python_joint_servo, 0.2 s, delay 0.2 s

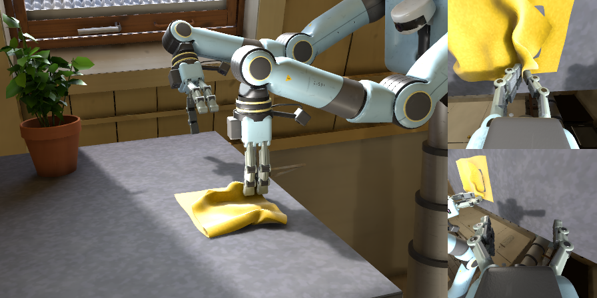R joints 59 -5 49 34 -104 8, 630 -56 87, -6 57 -82, 8 -81 -58, 104. L joints 47 -2 67 -2 -111 -5, 604 225 20, 2 0 -100, -11 -99 0, 3. Torso joints 461. Camera 909 1121 380, -26 -92 -28, -96 28 -5
right.servo_j([1.032, -0.093, 0.847, 0.586, -1.824, 0.135])
right.gripper.move(0.104)
left.servo_j([0.824, -0.033, 1.172, -0.027, -1.940, -0.095])
left.gripper.move(0.003)
torso.move(0.461)

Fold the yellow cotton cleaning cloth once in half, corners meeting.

left.servo_j([0.821, -0.034, 1.164, -0.027, -1.929, -0.095])
left.gripper.move(0.000)
